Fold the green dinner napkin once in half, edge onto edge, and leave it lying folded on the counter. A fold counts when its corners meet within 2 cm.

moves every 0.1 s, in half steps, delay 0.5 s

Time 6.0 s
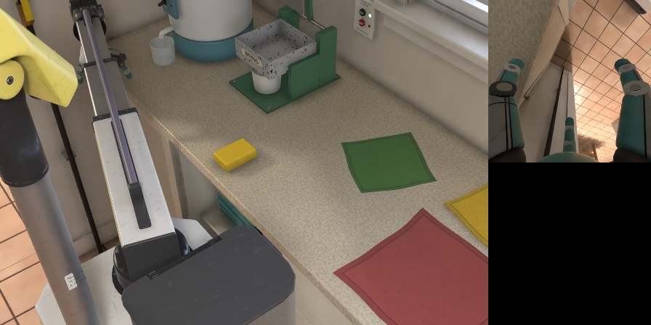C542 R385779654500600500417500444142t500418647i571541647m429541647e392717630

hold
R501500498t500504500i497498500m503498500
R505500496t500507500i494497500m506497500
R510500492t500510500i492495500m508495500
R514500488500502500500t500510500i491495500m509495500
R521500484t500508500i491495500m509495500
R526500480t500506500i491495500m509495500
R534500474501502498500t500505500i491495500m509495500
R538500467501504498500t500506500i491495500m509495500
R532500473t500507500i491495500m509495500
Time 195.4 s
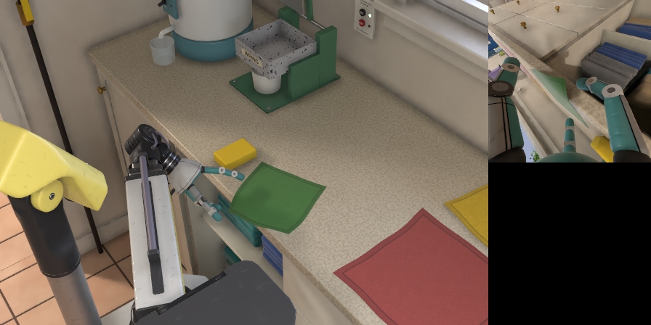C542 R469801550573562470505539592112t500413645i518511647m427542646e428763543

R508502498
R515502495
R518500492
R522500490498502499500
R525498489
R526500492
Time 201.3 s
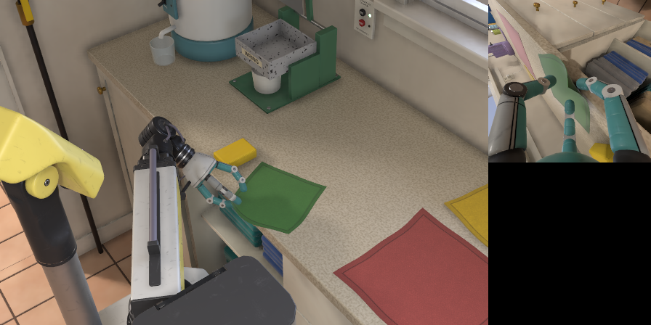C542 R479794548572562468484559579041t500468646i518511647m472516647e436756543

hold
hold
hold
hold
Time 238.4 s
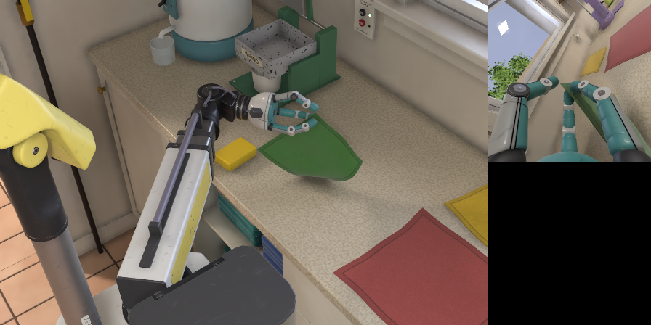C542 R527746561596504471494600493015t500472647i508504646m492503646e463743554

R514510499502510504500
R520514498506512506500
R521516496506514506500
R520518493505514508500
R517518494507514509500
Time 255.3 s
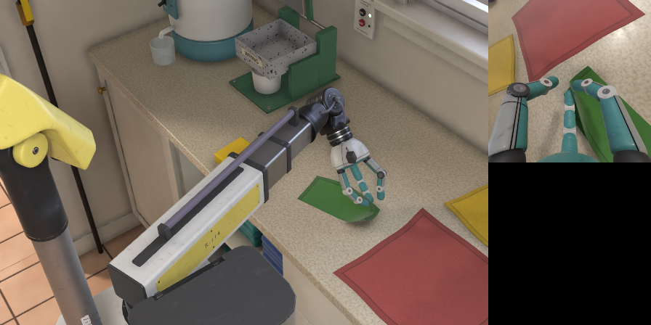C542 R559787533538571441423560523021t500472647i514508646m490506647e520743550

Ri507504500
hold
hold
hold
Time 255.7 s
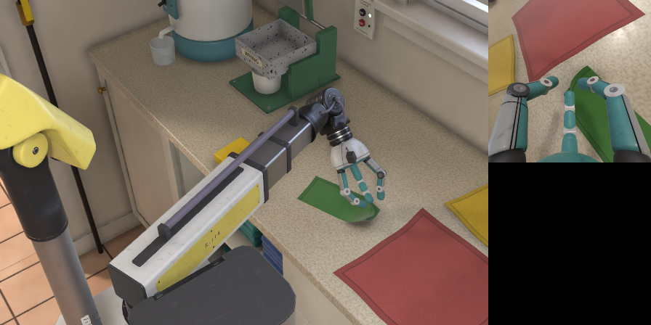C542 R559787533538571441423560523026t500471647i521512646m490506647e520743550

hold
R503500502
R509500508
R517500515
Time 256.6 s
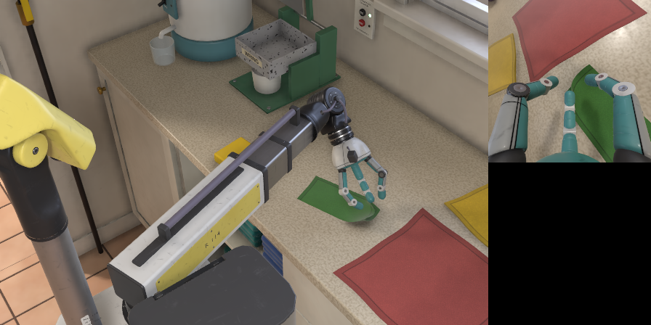C542 R560787534538571441423560523034t500471647i531518646m490506647e521743551

R513486522493500496500
R511484521492500493500
R508478521489500491500
R508474521486500492500
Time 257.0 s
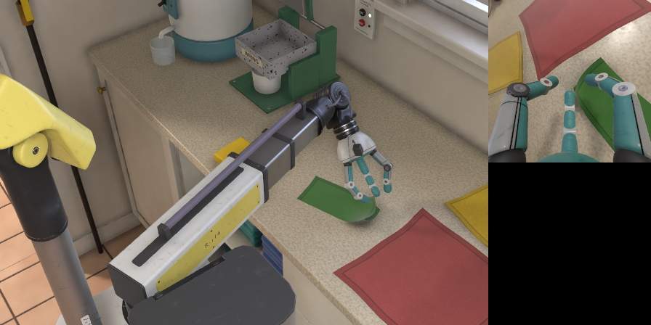C542 R564786538538570439424561521034t500471647i531518646m490506647e525743555

R508470521485500491500
R508468521485500491500
R504472516486500492500
R502480513490500494500
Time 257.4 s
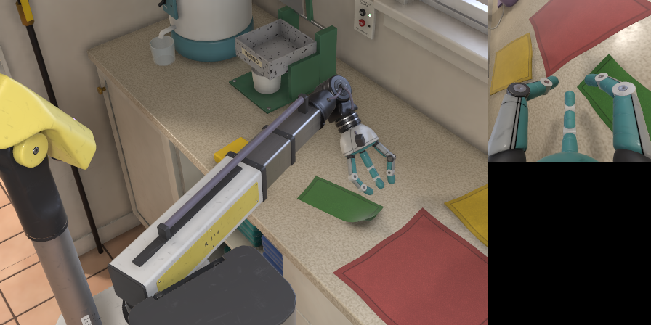C542 R567783542541565436426565518034t500471647i531518646m490506647e526743561

R500488507
hold
hold
hold
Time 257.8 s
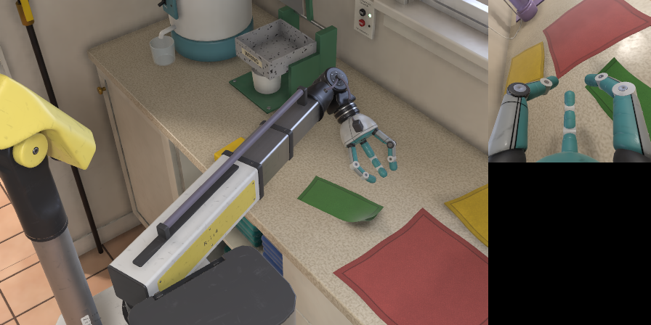C542 R569777546545555430430571511034t500471647i531518646m490506647e526743568

R495500492
R492502486
R484502476
R479504469502498501500
R478506463502498504500
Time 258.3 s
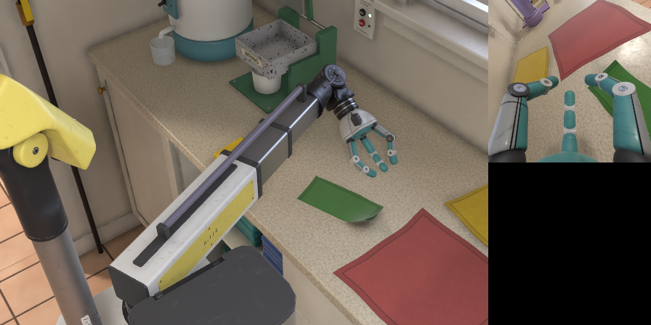C542 R569775548546552428432573508034t500471647i531518646m490506647e526743572

R480506460502498504500
R480508463502500504500
R476508462503498502500
R478510463504498505500
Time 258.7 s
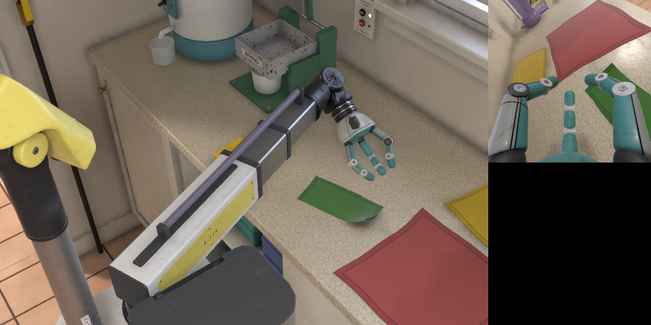C542 R566775543546552428431572508034t500471647i531518646m490506647e523743567

R478512463506498506500
R481514465506500506500
R478516466508500507500
R478518466509498508500
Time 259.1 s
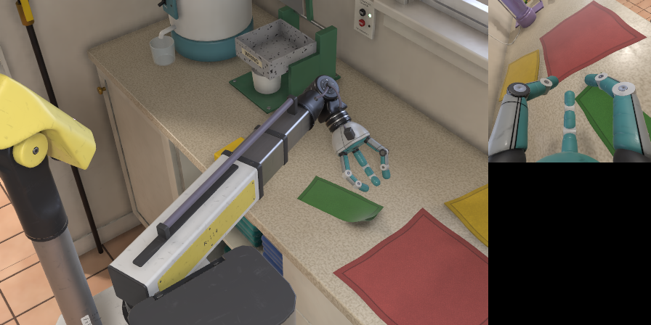C542 R562776537546555430430570509034t500471647i531518646m490506647e520743561

R477520468509498508500
R481516473509498505500
R489512479507500504500
hold
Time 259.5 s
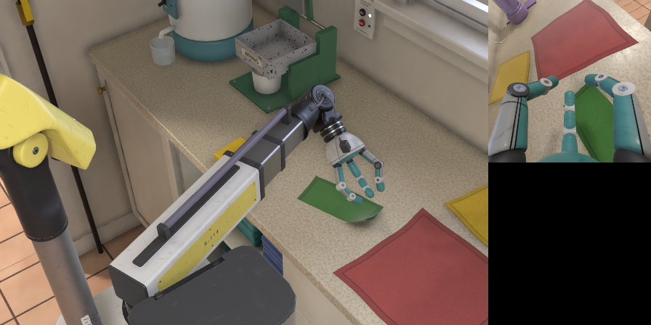C542 R558779529544559432427568511034t500471647i531518646m490506647e516743552

R499502497
hold
hold
hold
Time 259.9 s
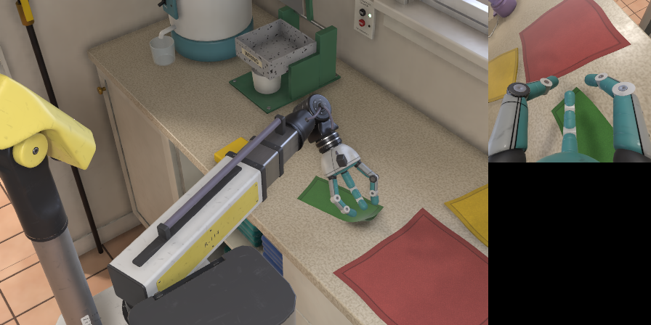C542 R553783523542565437424563514034t500471647i531518646m490506647e512743542

R498502499
R499504497502498501500
R500508496504498505500
R502510497506500506500
R502512497507500504500
R502510497507500504500
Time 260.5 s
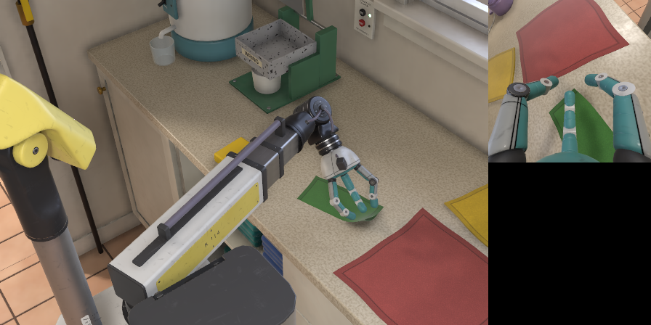C542 R553783523542566437424563515034t500471647i531518646m490506647e512743542

R501510494507500504500
R503512495507500504500
R501510494507500504500
R501510494506500506500
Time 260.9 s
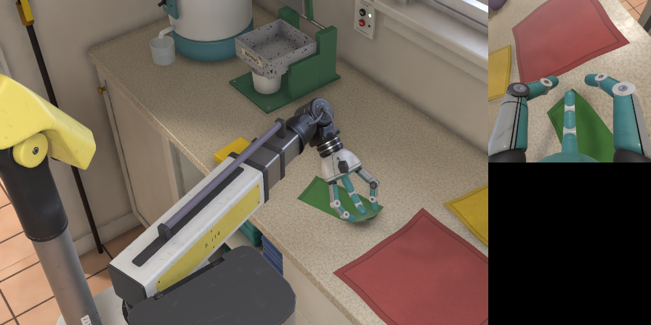C542 R553785522540569439422560516034t500471647i531518646m490506647e512743540

R501510494506500506500
R503510495507500504500
R503510495507500504500
R503510495507500504500
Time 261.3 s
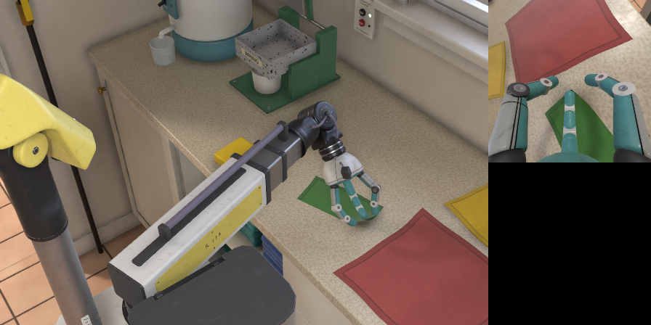C542 R554787521539572443420557519034t500471647i531518646m490506647e514743538

R503510495507500504500
R501510494507500504500
R501510494507500504500
R501510494507500504500
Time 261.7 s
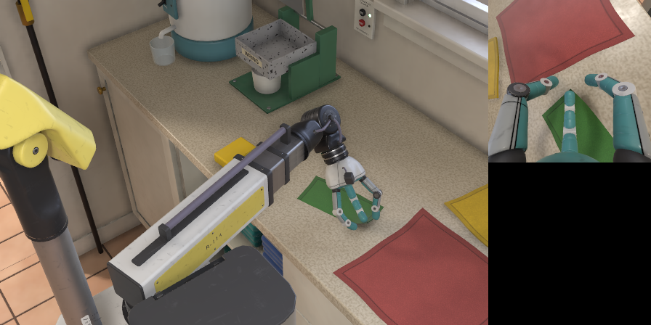C542 R554790520536576446418554522034t500471647i531518646m490506647e515743534

R500510496507500504500
R499510497508500507500
R501508498506500506500
R502506497505500503500
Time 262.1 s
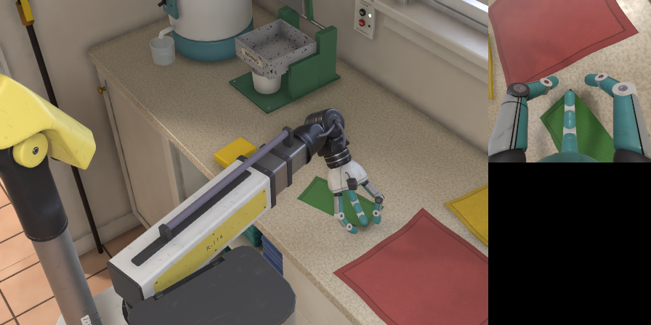C542 R554792519534579450417550524034t500471647i531518646m490506647e516743532

hold
hold
hold
hold
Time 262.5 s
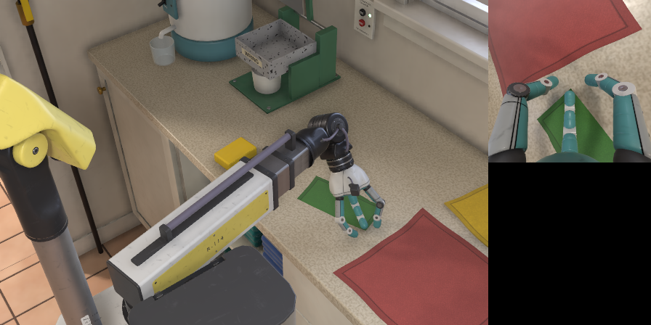C542 R554794518531583454415546526034t500471647i531518646m490506647e517743530

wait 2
R499498502498500499500
R499496502497500498500
R499494502495500497500
R500492500495500497500
R500490500493500496500
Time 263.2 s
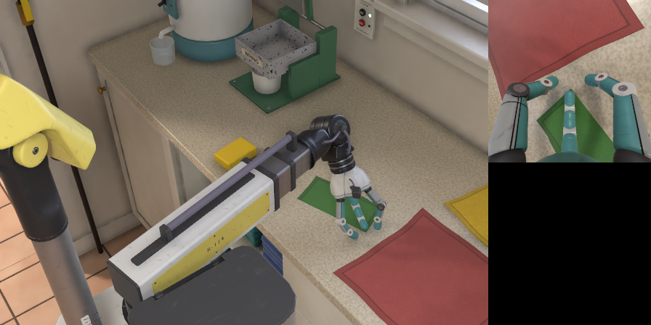C542 R555795518530584455415545527034t500471647i531518646m490506647e518743528

R499488502491500495500
R499488502491500495500
R498488503491500495500
R498486503491500495500
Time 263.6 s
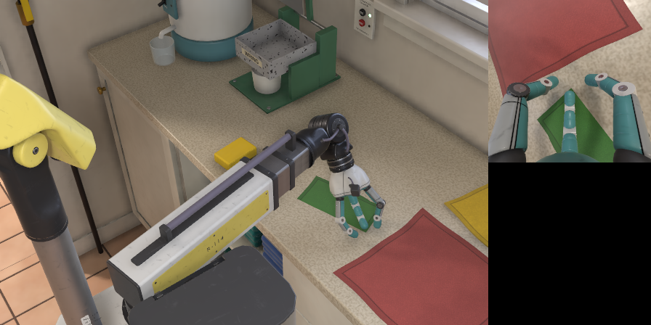C542 R555794518532582453416547526034t500471647i531518646m490506647e518743529

R498484503491500492500
R500482504489500491500
R501480505488500493500
R499478509486500492500
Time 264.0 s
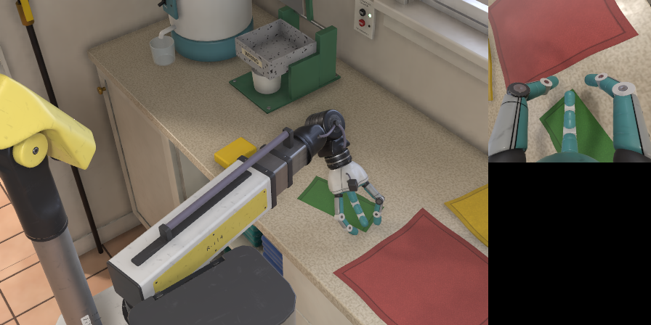C542 R555791518534579449417551523034t500471647i531518646m490506647e516743532

R498474511486500492500
R498472515486500489500
R500470519484500488500
R505468524485502486500
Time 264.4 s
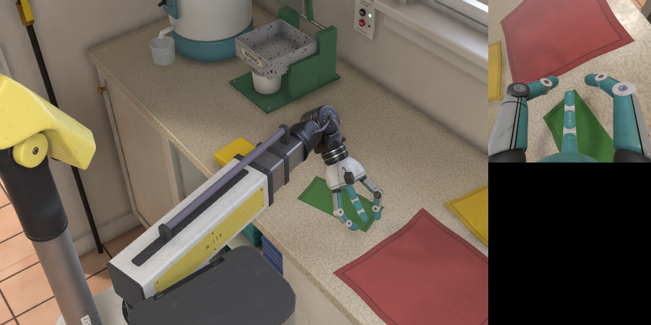C542 R554788519538573443420557519034t500471647i531518646m490506647e514743535

R506466529483502485500
R506464534484504484500
R504462540484504484500
R504462540486502485500
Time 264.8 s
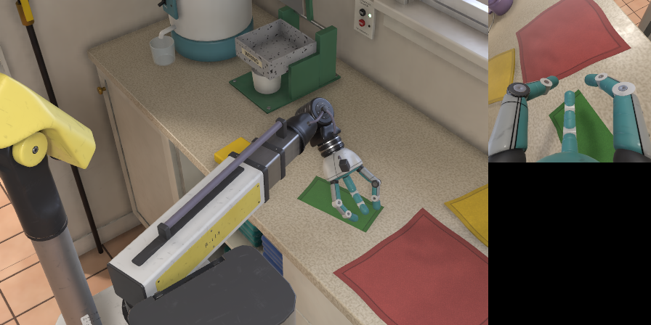C542 R554782521542565437424563513034t500471647i531518646m490506647e513742540

R506466536488502486500
R505476524492502490500
R504484516494502494500
hold
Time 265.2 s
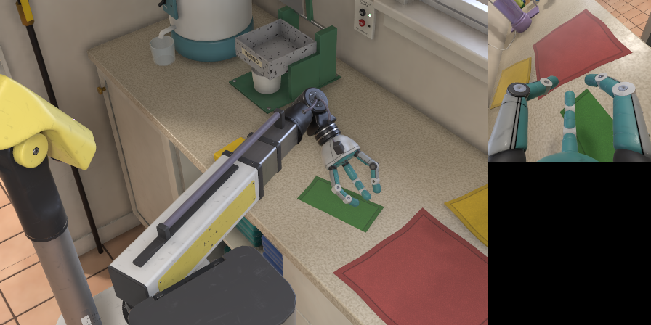C542 R556775527547552429431572507034t500471647i531518646m490506647e512743549

R501496503
hold
hold
hold
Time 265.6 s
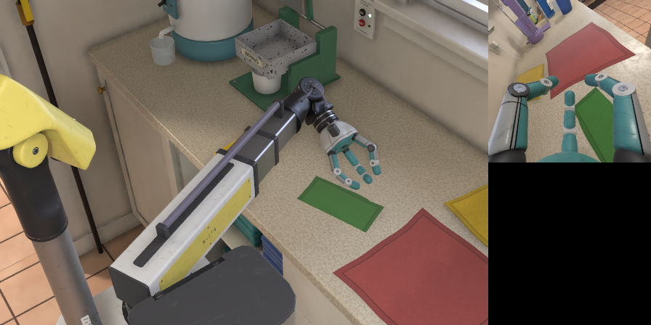C542 R557769534550542424438578502034t500471647i531518646m490506647e512743559

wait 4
R495496501499498497500t500499500i495497500m485509500
R489492503499496495500t500496500i498499500m482511500
R479486504498494492500t500493500i502501500m481511500
R473484503496494491500t500490500i506504500m485508500
R467482504497492489500t500489500i509505500m488507500
R466482506497490489500t500489500i510506500m489506500
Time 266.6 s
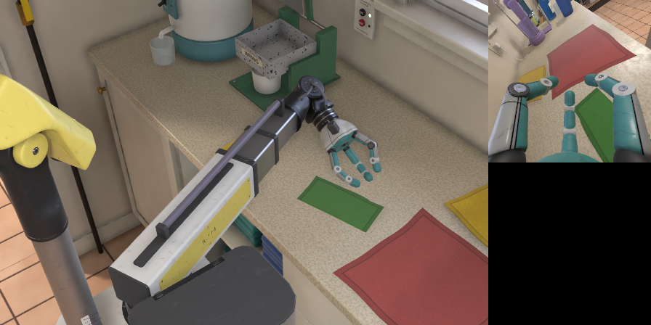C542 R557768534550541424438579502034t500471647i531518646m490506647e512743560

R466480506497490489500t500489500i510506500m490506500
R465480505497490489500t500489500i510506500m490506500
R466480503498490487500t500489500i510506500m490506500
R467480501498490487500t500489500i510506500m489506500
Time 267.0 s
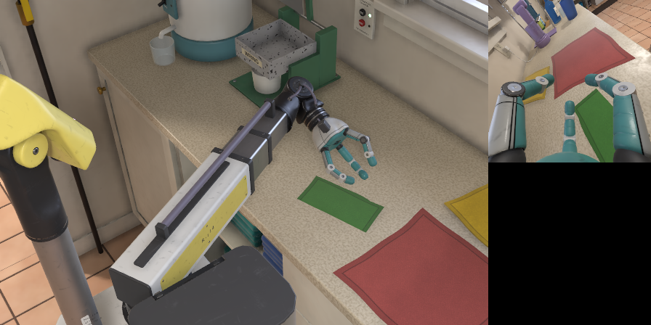C542 R552765535557536426444583497061t500461647i533519646m467519647e504743559

R469480501498490487500t500489500i510506500m489506500
R470478503498490487500t500489500i510506500m490506500
R470478503498490487500t500489500i510506500m490506500
R470480503498490487500t500488500i510506500m490506500
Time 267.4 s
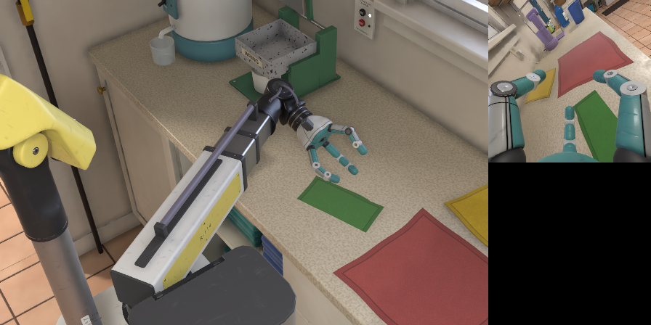C542 R546762536564530429450586492085t500449647i544525647m456525647e497743558

R470480503500488488500t500489500i510506500m490506500
R469480505501488487500t500491500i510505500m491505499
R469478505501488487500m494503499
R469480505500490488500t500496500
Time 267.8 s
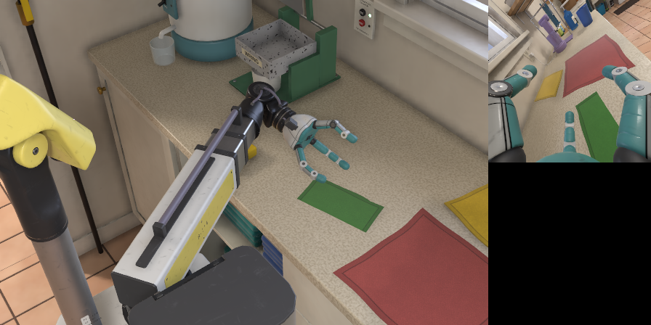C542 R539757537572522434460591487118t500433647i558534647m442534647e485743554

R471480506500490488500
R474482505502490489500
R479486504502492492500
R486490501501494494500
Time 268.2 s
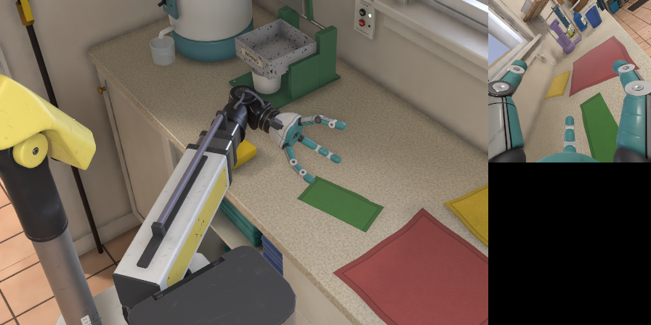C542 R534753538578517440468594485142t500421647i570540647m431540647e478743552

hold
R497498501
hold
hold
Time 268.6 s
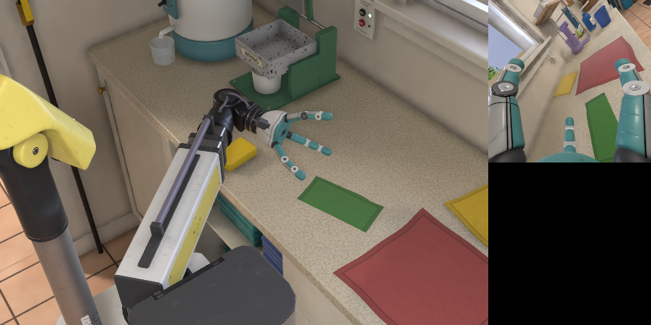C542 R528749539583510446477596483142t500418647i571541647m429541646e471743549

hold
hold
hold
hold
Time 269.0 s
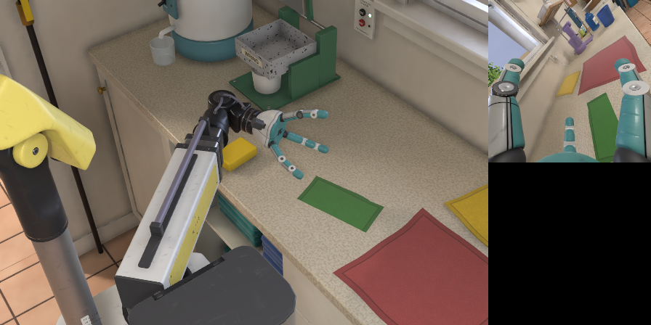C542 R527748539585509447480596483142t500418647i571541647m429541646e468743548

hold
hold
hold
hold
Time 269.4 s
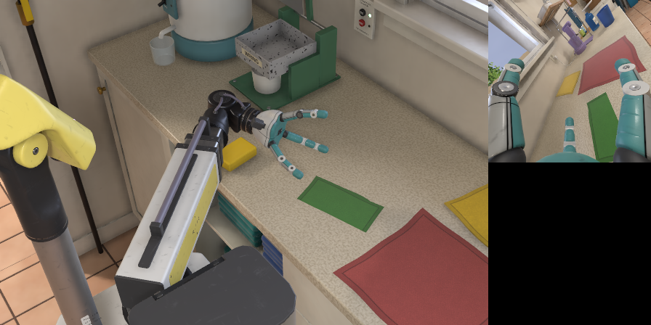C542 R527748539585509447479596483142t500418647i571541647m429541646e468743548

hold
hold
hold
hold
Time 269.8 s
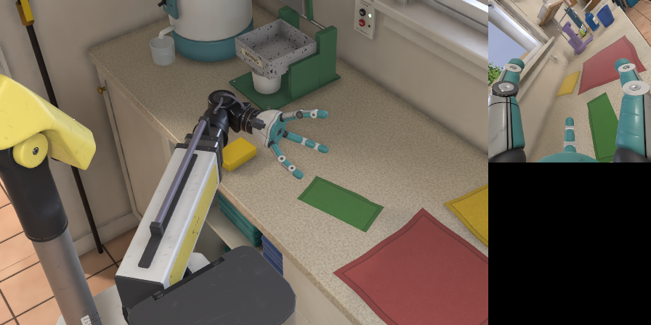C542 R527748539585509447479596483142t500418647i571541647m429541646e468743548

done
